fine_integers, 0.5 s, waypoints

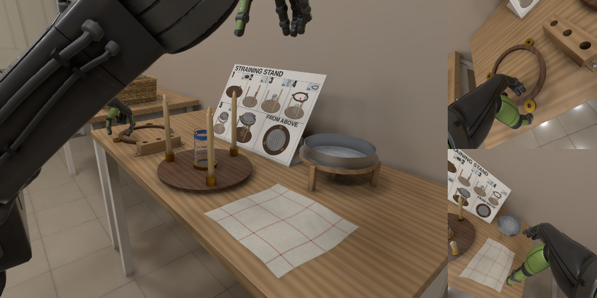R 518 -170 395, 0 0 -100, 100 0 0, 96, tips 15 -12 123, 21 106 124, 4 106 125, -13 107 122, -28 104 102. L 419 515 36, -26 -1 -97, -97 -5 26, 52, tips 15 -14 124, 24 -80 125, 6 -80 126, -10 -40 66, -21 -39 60. Base. Camera 133 -587 395, 53 76 -38, 82 -58 -1
51801,-17002,39514,22213,22211,-41,9600,1494,-1194,12310,2112,10563,12425,394,10617,12531,-1256,10667,12163,-2816,10435,10223,41862,51473,3610,21285,-20308,-2680,5151,1499,-1355,12422,2382,-8036,12527,593,-7975,12561,-1010,-4049,6601,-2116,-3869,5956,0,0,0

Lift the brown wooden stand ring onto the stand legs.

51824,-17006,39501,22212,22210,-24,9600,1493,-1193,12310,2112,10562,12425,393,10616,12531,-1256,10666,12164,-2816,10434,10224,41947,51523,3356,21071,-20106,-3060,5156,1504,-1348,12422,2379,-8041,12525,590,-7981,12557,-1014,-4059,6536,-2102,-3863,5950,0,0,0
